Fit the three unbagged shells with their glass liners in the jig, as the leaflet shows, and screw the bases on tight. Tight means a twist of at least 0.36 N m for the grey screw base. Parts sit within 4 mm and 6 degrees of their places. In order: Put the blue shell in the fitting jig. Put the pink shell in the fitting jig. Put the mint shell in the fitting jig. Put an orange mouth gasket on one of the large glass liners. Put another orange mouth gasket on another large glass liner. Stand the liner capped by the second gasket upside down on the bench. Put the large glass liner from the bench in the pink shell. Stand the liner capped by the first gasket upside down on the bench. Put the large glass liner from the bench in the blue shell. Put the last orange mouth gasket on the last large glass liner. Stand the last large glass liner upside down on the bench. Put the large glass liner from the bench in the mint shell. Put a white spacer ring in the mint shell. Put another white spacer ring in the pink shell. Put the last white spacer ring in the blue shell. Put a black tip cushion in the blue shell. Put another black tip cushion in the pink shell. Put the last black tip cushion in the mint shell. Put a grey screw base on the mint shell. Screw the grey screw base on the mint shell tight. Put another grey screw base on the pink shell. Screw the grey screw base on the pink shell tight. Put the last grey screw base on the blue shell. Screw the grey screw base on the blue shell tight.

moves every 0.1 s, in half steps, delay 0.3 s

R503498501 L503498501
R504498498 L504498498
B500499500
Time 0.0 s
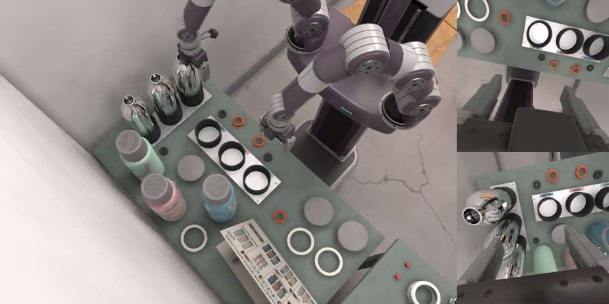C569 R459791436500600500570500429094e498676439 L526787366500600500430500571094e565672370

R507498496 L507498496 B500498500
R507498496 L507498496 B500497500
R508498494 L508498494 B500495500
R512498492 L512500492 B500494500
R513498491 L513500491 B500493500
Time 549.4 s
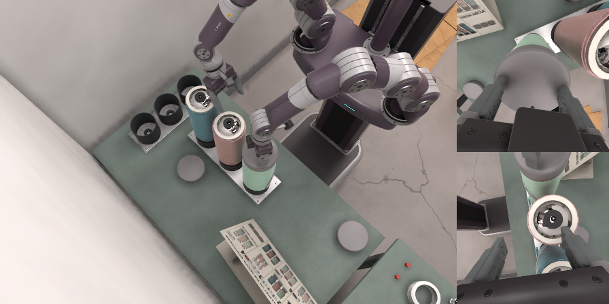C569 R490784400529591470428500430084e515680434 L513796359500600500487500599083e564693370

L505518497500568500500
L505518497498568501500
L504518498498568501500
L504518498499570498500
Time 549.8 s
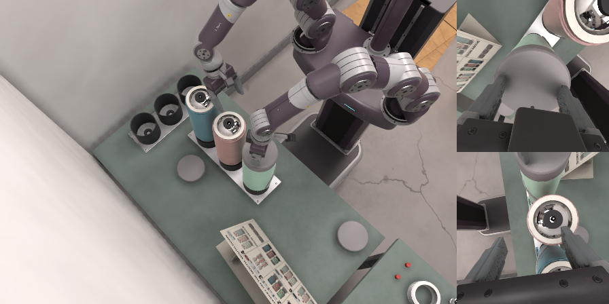C569 R490784400529591470428500430084e515680434 L513796359500600500531500595083e564694370

L504518495500570500500
L505518497498568501500
L504518498498568501500
L503518496500570500500
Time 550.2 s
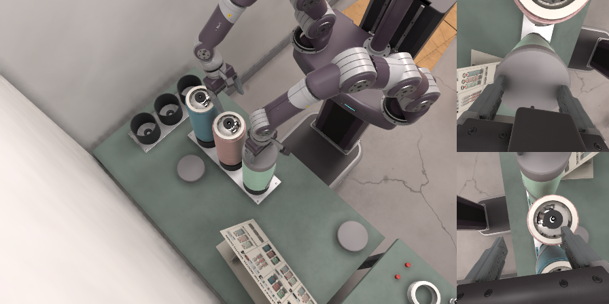C569 R490784400529591470428500430084e515680434 L513796359500600500578500562083e564694370

L503516496500568500500
L504518498498568501500
L504518498498568501500
L503518496500568500500
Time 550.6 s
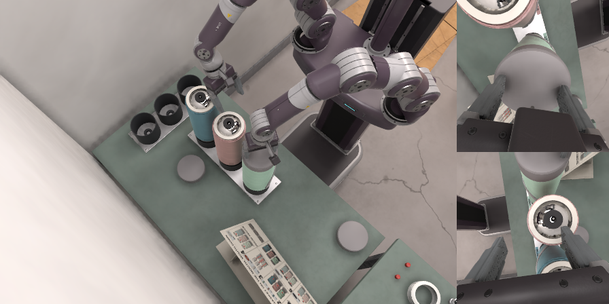C569 R490784400529591470428500430084e515680434 L513796359500600500599500516083e564694370

L503516496500568500500
L504516498500568500500
L504518498498570501500
L504518498500570500500
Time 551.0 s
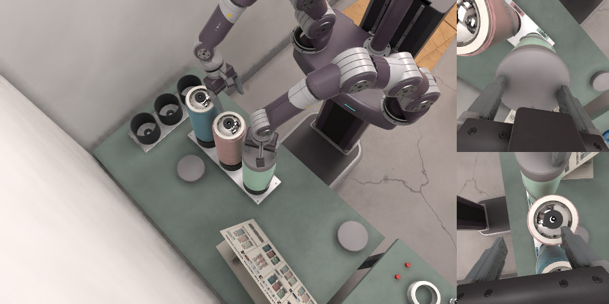C569 R490784400529591470428500430084e515680434 L513796359500600500594500466083e564694370

L502516499500562500500
L502516499500548500500
L502518499500530500500
hold
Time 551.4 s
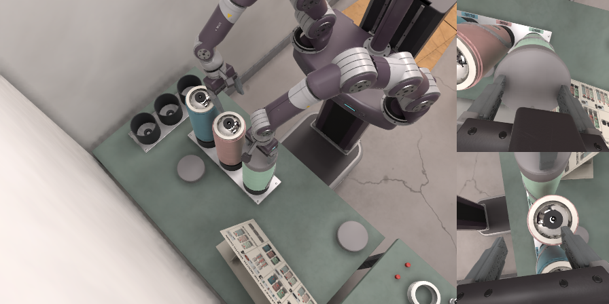C569 R490784400529591470428500430084e515680434 L513796359500600500566500425083e564694370

hold
hold
L504510498
L504502498
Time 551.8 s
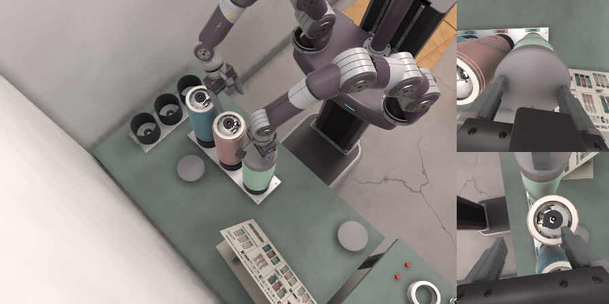C569 R490784399529591470428500430084e515680434 L513796359500600500551500414083e564694370

L502496499
L502490499
L504486500
L505490502498498501500
L504494500498480501500
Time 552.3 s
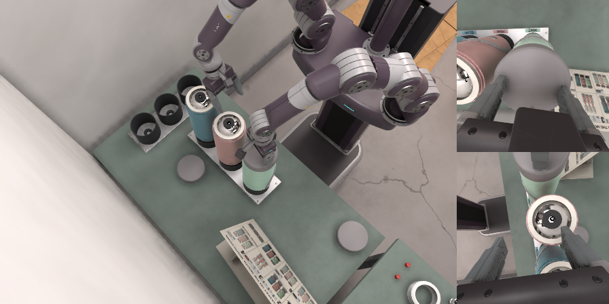C569 R489784399530591470428500430084e515680434 L513796359500600500551500414083e565694370

L504498500500456500500
L504500498500430500500
L502500499500410500500
L503498501500400500500
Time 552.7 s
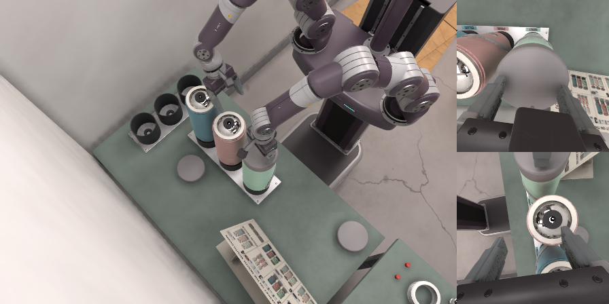C569 R490784399529591470428500430084e516680434 L513794359500600499560500420083e566692371

L503498501501398502500
L503498501501398502500
L503498501500400500500
L502498499500400500500
